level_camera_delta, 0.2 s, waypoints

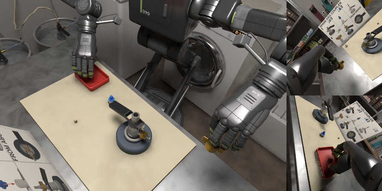R -153 586 608, -5 99 -14, 0 -14 -99, 33, tips 15 20 125, 21 70 125, 4 67 125, -12 67 122, -28 70 109. L 195 418 253, -6 99 -11, 81 11 57, 0, tips 16 -39 124, 21 -48 125, 4 -56 126, -12 -47 122, -28 -49 109. Base. Camera 1528, 6 76 65, 100 -8 0

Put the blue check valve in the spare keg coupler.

R510476488500505500506t500499500i500505500m499506500r500508500l500506500 L500499500t499490497i500502499m501510495r500500500l500500500 B500500500
